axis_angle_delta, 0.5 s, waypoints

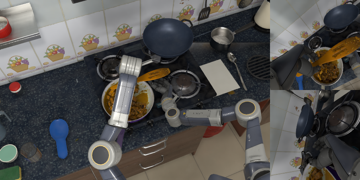R 732 -104 209, 90 44 0, 39 -80 -46, 37, tips 15 21 124, 21 73 125, 4 73 125, -13 73 122, -28 75 109. L 664 26 380, -13 -8 -99, -99 4 13, 16, tips 15 -30 124, 23 -61 126, 7 -61 125, -10 -42 56, -22 -42 51. Base. Camera 42 237 1351, 50 -17 -85, -36 -93 -2

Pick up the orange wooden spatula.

right position: -0.2 -0.6 0.5; gripper: 3.8; thumb: 0.0 0.0 0.0; index: 0.0 0.0 0.0; middle: 0.0 0.0 0.0; ring: 0.0 0.0 0.0; little: 0.0 -0.1 0.0
left position: 0.4 1.4 1.7; rotation: 0.42 -0.47 -0.78 21.0; gripper: 0.1; thumb: 0.3 -2.3 -0.8; index: -0.2 1.3 -0.5; middle: -0.1 0.9 -0.4; ring: 0.0 0.1 0.1; little: 0.1 0.0 0.0
base: 0.0 0.0 0.0
